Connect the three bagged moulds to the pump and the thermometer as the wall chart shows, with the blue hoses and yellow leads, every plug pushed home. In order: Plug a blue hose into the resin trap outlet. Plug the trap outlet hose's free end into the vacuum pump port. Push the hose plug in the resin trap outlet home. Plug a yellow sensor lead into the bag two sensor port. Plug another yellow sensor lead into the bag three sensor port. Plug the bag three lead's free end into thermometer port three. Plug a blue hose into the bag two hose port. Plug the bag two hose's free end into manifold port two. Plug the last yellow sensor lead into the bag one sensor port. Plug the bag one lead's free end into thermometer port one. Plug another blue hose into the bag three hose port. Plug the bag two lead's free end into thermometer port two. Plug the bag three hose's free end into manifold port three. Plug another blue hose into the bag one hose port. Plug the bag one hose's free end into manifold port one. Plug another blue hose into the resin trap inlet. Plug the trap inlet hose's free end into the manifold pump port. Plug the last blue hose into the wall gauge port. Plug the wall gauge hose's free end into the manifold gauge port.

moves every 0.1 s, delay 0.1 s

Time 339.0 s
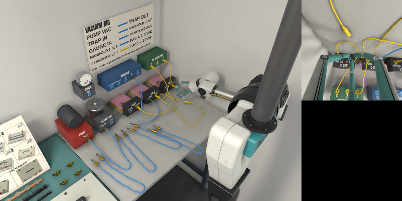C540 R548756572448571547416467456016t500485699i513507699m488507700e645699469

R496485443499497501500t500497500i503502500m497502500e522501474
R490492445499497501500e514507473
R484497447499497501500e507511475
R479499447499497501500e502513477
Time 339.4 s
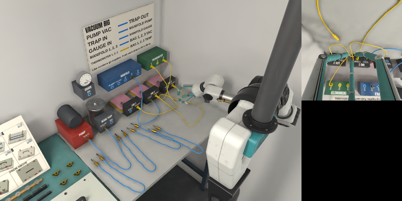C540 R548751554446571544418466454025t500481699i516510699m484510700e653699459

R474500446499496500500e498515477
R471500446499496501500
R468501447499496501500
R466502449499497501500
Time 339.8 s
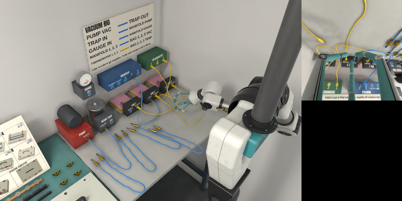C540 R540751536444572542420465451026t500481699i517510699m484510700e653705451

R463504451499497500500
R460505452499497500500
R457509453500496501500e473523481
R457514455499497501500e471523479
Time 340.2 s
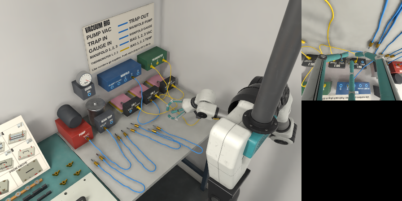C540 R529753520442572539422464449026t500481699i517510699m484510700e647712445

R466517465500497501500e477518482
R478520477499497500500e486510488
R490521489e495504493
R496520495e500501496
